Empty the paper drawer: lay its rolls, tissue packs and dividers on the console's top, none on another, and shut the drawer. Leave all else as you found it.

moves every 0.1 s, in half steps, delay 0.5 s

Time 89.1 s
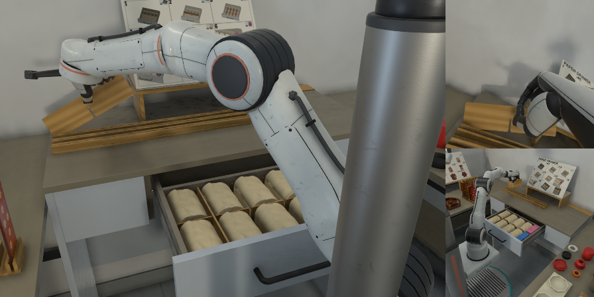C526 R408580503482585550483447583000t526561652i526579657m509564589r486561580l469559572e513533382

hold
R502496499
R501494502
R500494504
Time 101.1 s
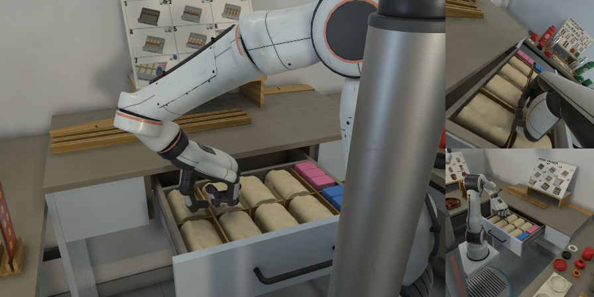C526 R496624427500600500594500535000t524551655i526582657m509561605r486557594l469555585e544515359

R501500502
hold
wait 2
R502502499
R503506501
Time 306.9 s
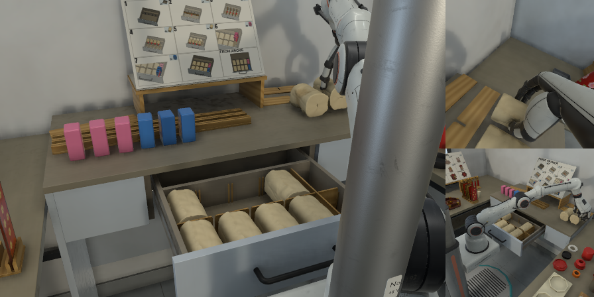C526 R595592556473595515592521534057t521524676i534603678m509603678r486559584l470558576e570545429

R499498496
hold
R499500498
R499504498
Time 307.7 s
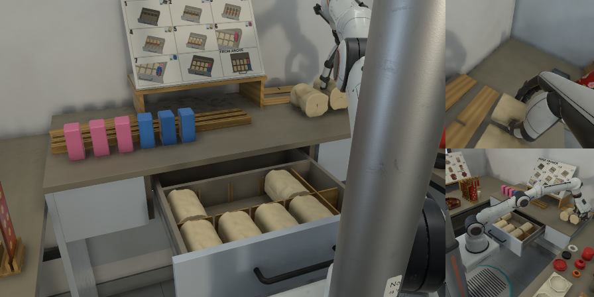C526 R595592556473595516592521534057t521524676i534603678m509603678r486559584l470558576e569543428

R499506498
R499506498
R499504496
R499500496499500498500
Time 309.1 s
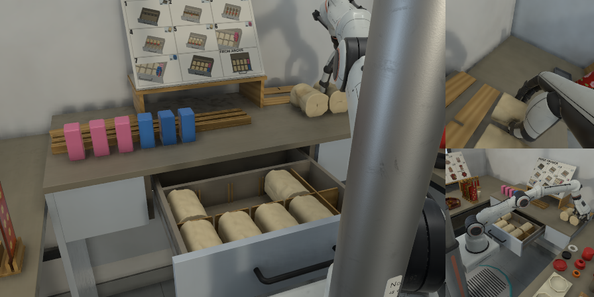C526 R595596556473595515592520534057t521525676i534603678m509603678r486559584l470558576e569543428

Rt501498500i500502500m500502500l500501502
Rt501497500i500503500r500499501l500501502
Rt501497500m500502500
Rt500498500i500501500
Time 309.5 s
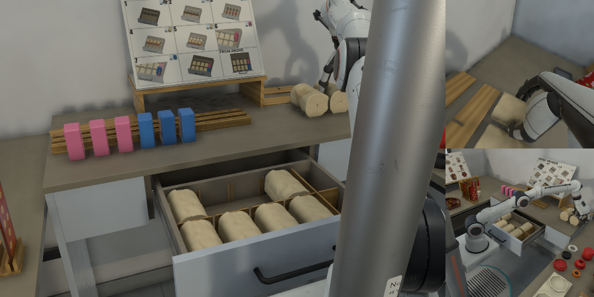C526 R595596556473595515592521534071t521520677i534612678m509613678r486559591l470555581e569543428

Rt500498500i500502500m500503500
R501496497t500498500i500503500m500503500
hold
R501494497t500498500i500502500m500502500
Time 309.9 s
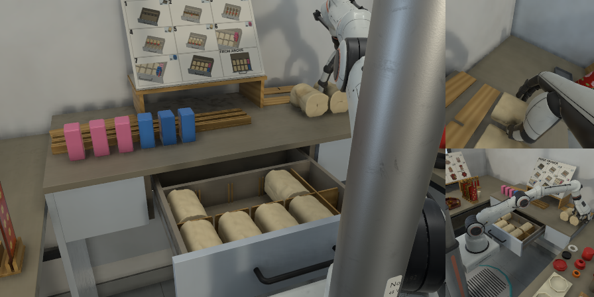C526 R595597556473595515592521534077t522517677i534616678m509615678r486558594l469555584e569543428

R501492497t500498500i500502500m500502500
R501488497t500498500i500502500m500502500
R500486496
R500486496
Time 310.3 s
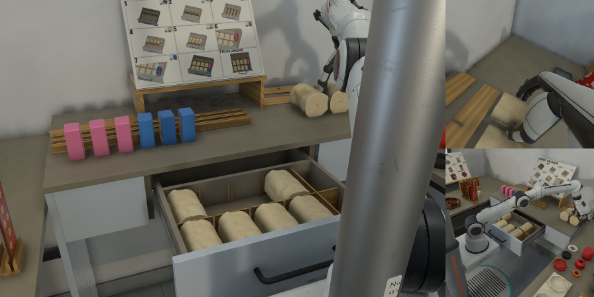C526 R596596556473595515592521534082t522514677i534618678m509618678r486557594l469556585e570543428

R500486496
R503486497
R503482497
R504474494
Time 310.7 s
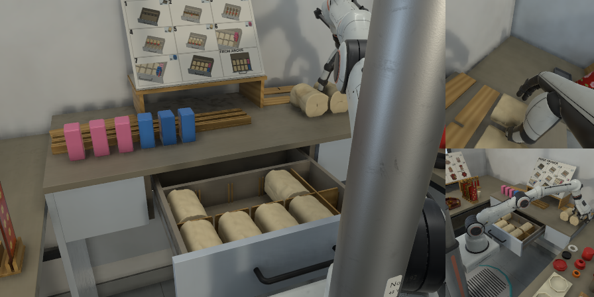C526 R596595556473595515592521534086t522513677i534620678m509620678r486557594l469556585e570544429

R503466490
R504462490
R506460487e504532511
R505466485500500500500e503504501
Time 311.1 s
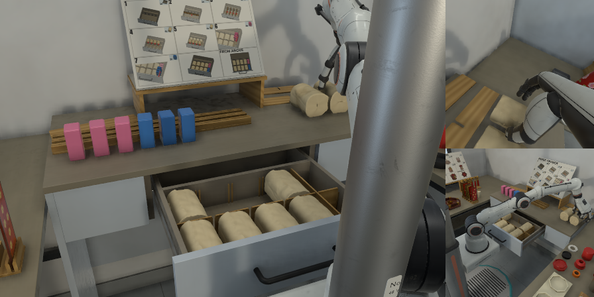C526 R597592556473595515592521534087t522512677i534621678m509621678r486557594l469556585e570545429

R503478490e502486493
R500490494e500492496
R499498496e499500498
Re499502498
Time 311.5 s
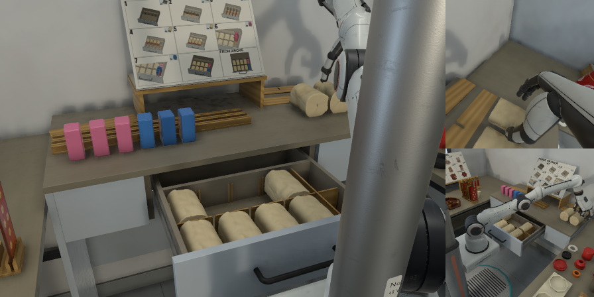C526 R598585555473595516592520534087t522512677i534621678m509621678r486557594l469556585e571549431

hold
R499496496t500501500i500499500m500499500
R496494489e496456480
R491492478
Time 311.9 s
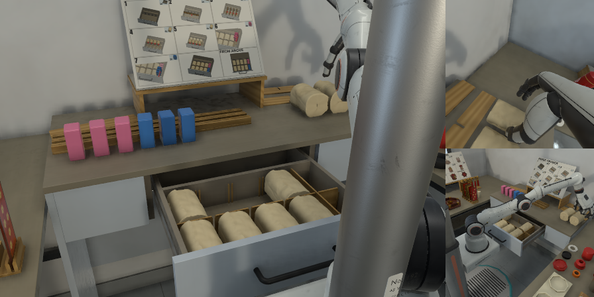C526 R598581554473595516592521534087t522512677i534621678m509621678r486557594l469556585e571549431

R485484461499500498500
R480482450
R473480438497500499500
R463478422496498500500
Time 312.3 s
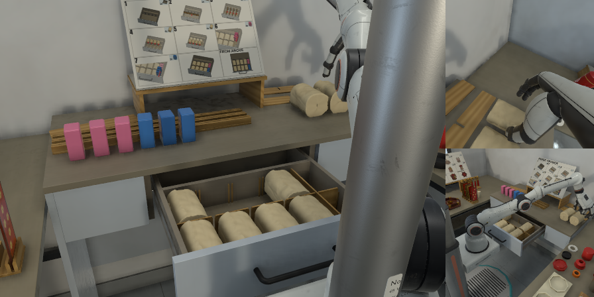C526 R598581554473595516592521534087t522512677i534620678m509620678r486557594l469556585e571549431

R451482418495498498500t500505500i500495500m500495500
R438492419493500498500t500504500i500498500m500498500r500500499l501500499
R431504424492500501500t500501500i500498500m500498500r500499500l501500500
R429512429492498501500t500501500i500499500m500499500
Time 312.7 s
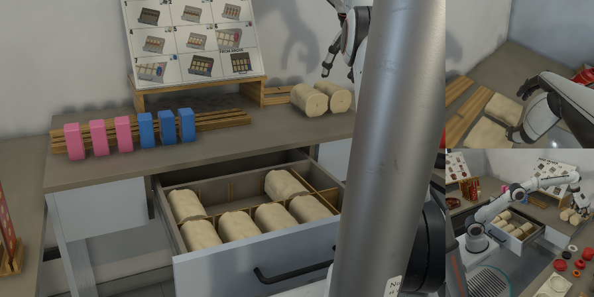C526 R595579545473595515592521534086t522513677i534620678m509620678r486557594l469556585e569529420

R423512430492498501500t500505500i500497500m500497499r500500497l500500498
R418508429492498501500t500501500i500499500m500499500r500501500l500499500
R416506430493498503500t500505500i500497500m500497500r500501498l500500498
R416508430493498503500t499499500i499500500m500500501r500500502l500500501
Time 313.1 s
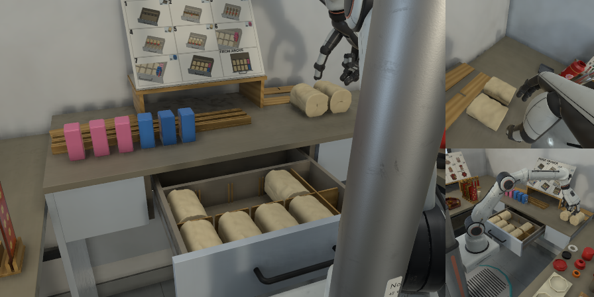C526 R583576528474596512592521534079t522516677i534617678m509617678r486557593l470556584e563511402

R419508431493498503500i500501500
R421508430492498501500i500501500m500501500
R420508428492498501500t500499500
R418508429493498503500
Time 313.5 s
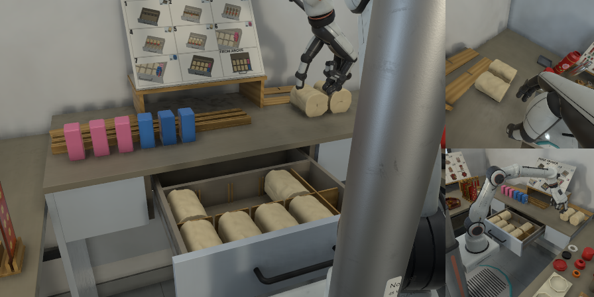C526 R566579513473596509591523534075t522519677i534615678m509615678r486557593l470555584e558502389

R420506428493498503500
R420506428491498504500
R423508431
R422510432493498503500
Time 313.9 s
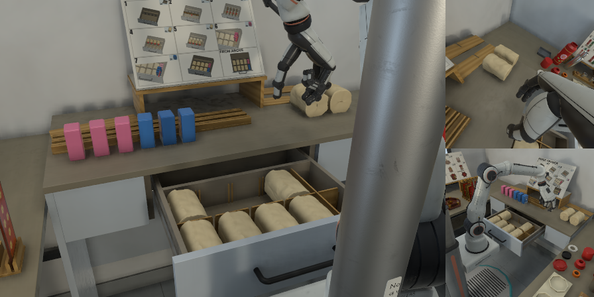C526 R551580499472596506591525534075t521518677i533615678m509615678r486557594l469555584e554498378

R421512430493498503500
R423516430493498503500
R427524434
R430534437494500502500
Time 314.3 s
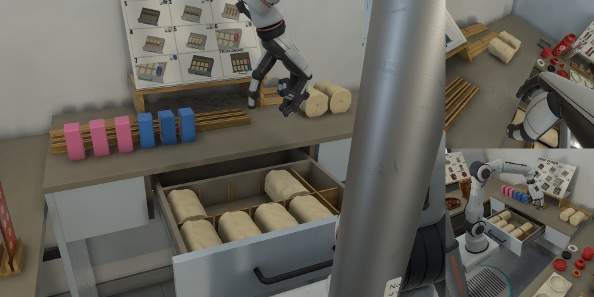C526 R533582483471596502590527534075t521518677i533615678m509615678r486557594l469555584e552495368

R433544438
R437550439
R438552441
R438552441
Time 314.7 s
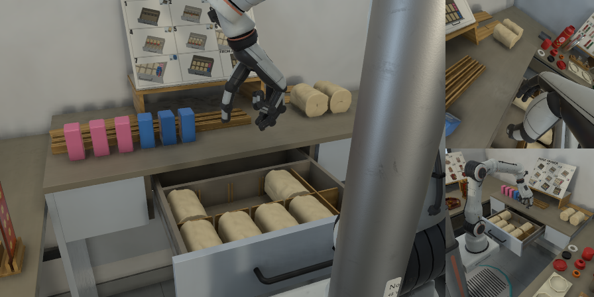C526 R514586466470595498590529534075t521518677i533615678m509615678r486557594l469555584e552494362

R441552444499498503500
R452550448
R464548458
R476546473
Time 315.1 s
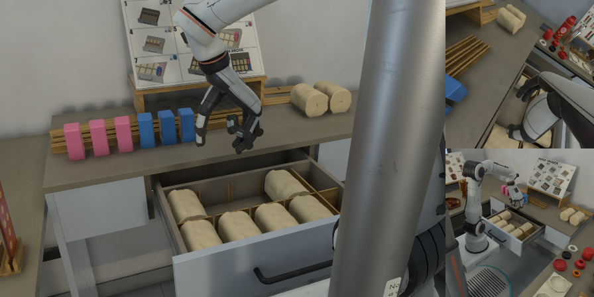C526 R499596453470595497590529533075t521518677i533615678m509615678r486557594l469555584e550494360

R487546484
R494544496
R500540500
R503534501
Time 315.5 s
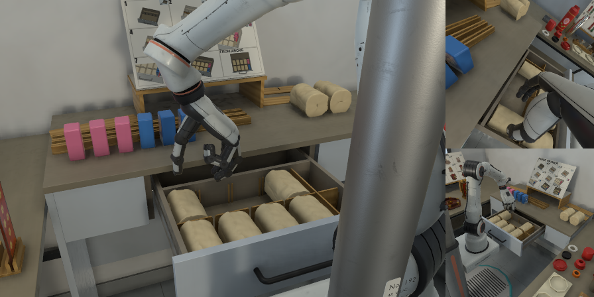C526 R487607441470595497589530533075t521518677i533615678m509615678r486557594l469555584e547494360

R502524499
R502514499
R502508499
hold
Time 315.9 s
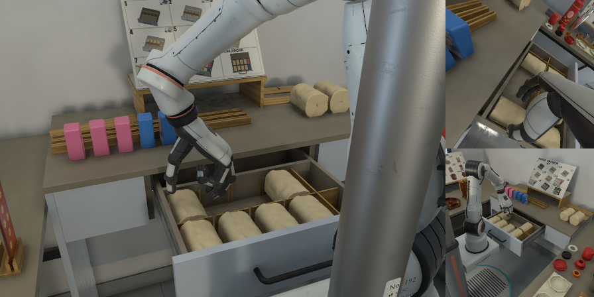C526 R484618438469595496589530533075t521518677i533615678m509615678r486557594l469555584e543495363

hold
hold
hold
hold
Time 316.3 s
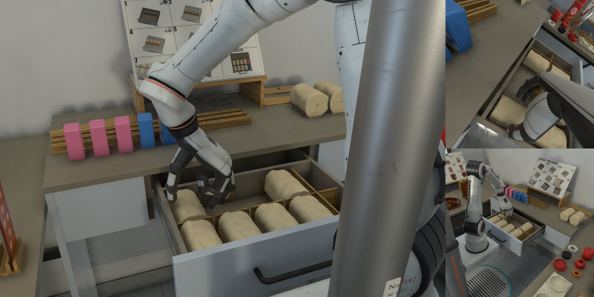C526 R484623438469595496589531534075t521518677i533615678m509615678r486557594l469555584e540496365

R503500501
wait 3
R504500500
R505504502
R507506502498500501500
R507508502
R507508502
R506506500
R506506500
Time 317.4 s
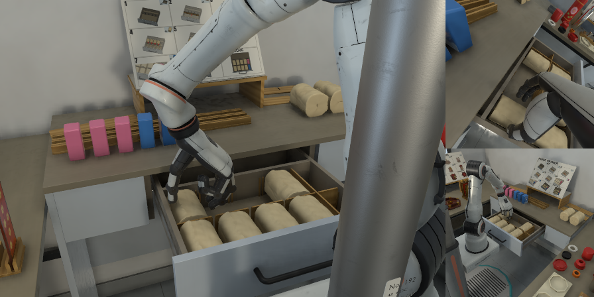C526 R485623438469595496589530533075t521518677i533615678m509615678r486557594l469555584e540496366

R504506500
R503508501
R502508499
R502508499
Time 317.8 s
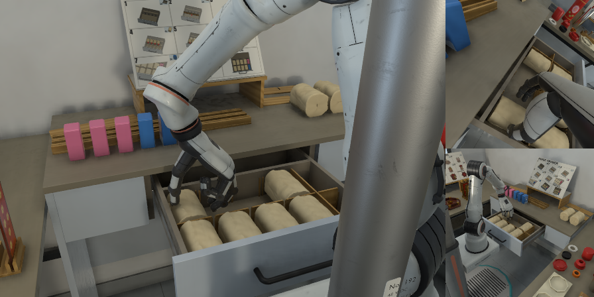C526 R486625439469595495589531533075t521518677i533615678m509615678r486557594l469555584e540497366

R502508499
R502508499
R502508499
R502510499
